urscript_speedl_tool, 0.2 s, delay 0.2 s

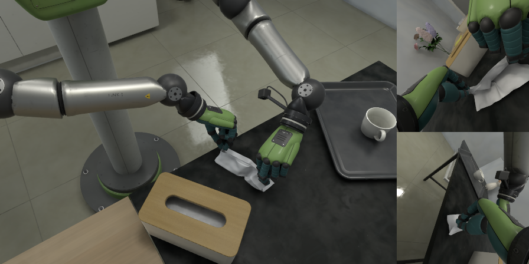R 62 651 453, 15 93 -34, 96 -5 29, 0, tips 15 42 125, 24 48 125, 8 50 127, -11 43 56, -22 42 51. L 161 647 350, -3 94 -34, 67 27 69, 0, tips 15 -41 126, 25 -49 125, 8 -49 127, -10 -43 56, -22 -42 51. Camera 708, 0 80 61, 100 1 0

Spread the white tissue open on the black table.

speedl(in_tool([0.002, -0.001, 0.005, 0.00, 0.00, 0.00]), a=5) # right
rq_move(255) # right
set_thumb([0.000, 0.000, 0.000]) # right
set_index([0.000, 0.000, 0.000]) # right
set_middle([0.000, 0.000, 0.000]) # right
set_ring([0.000, 0.000, 0.000]) # right
set_little([0.000, 0.000, 0.000]) # right
speedl(in_tool([0.001, 0.002, 0.004, 0.00, 0.00, 0.00]), a=5) # left
rq_move(255) # left
set_thumb([0.000, 0.000, 0.000]) # left
set_index([0.000, 0.000, 0.000]) # left
set_middle([0.000, 0.000, 0.000]) # left
set_ring([0.000, 0.000, 0.000]) # left
set_little([0.000, 0.000, 0.000]) # left
